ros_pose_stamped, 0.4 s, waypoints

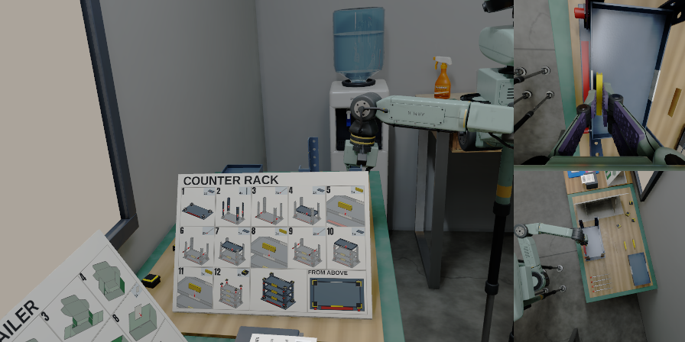R 598 245 113, 13 1 -99, 99 1 13, 8. Base. Camera 600 1462 627, 20 -92 -33, -98 -19 -7
pose: {position: {x: 0.5977, y: 0.2451, z: 0.1133}, orientation: {x: 0.701, y: 0.710, z: 0.050, w: 0.042}}
gripper: {position: 0.0083}
base: {forward: 0.0000, left: 0.0000, turn_left: 0.000}

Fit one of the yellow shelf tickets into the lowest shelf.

pose: {position: {x: 0.5811, y: 0.2482, z: 0.1043}, orientation: {x: 0.706, y: 0.704, z: 0.049, w: 0.048}}
gripper: {position: 0.0005}
base: {forward: -0.0001, left: -0.0001, turn_left: 0.000}
